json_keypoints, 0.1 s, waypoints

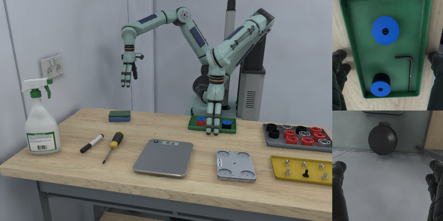R 527 71 70, 0 0 -100, 0 100 0, 152, tips 0 -92 177, 15 90 178, -15 90 178. L 6 495 21, 0 0 -100, 0 -100 0, 152, tips 0 89 177, 15 -88 178, -15 -87 178. Camera -28 1621 496, 20 -91 -36, -98 -21 0
{"right": {"points": [527.0, 70.5, 190.0, 527.0, -15.6, 70.0, 527.1, 156.7, 70.0], "thumb": [0.0, -91.8, 176.7], "index": [15.2, 90.1, 178.2], "middle": [-15.2, 90.1, 178.2]}, "left": {"points": [5.4, 494.7, 140.9, 5.8, 408.5, 21.0, 5.5, 580.8, 20.9], "thumb": [0.0, 89.4, 176.8], "index": [15.2, -88.0, 177.9], "middle": [-15.2, -87.5, 177.9]}}

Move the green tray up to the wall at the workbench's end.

{"right": {"points": [527.6, 70.9, 190.3, 527.6, -15.3, 70.3, 527.6, 157.0, 70.3]}, "left": {"points": [6.2, 494.6, 141.1, 5.9, 418.6, 20.9, 5.4, 571.3, 21.3], "thumb": [0.0, 79.7, 177.0], "index": [15.2, -74.5, 178.2], "middle": [-15.2, -74.1, 178.2]}}
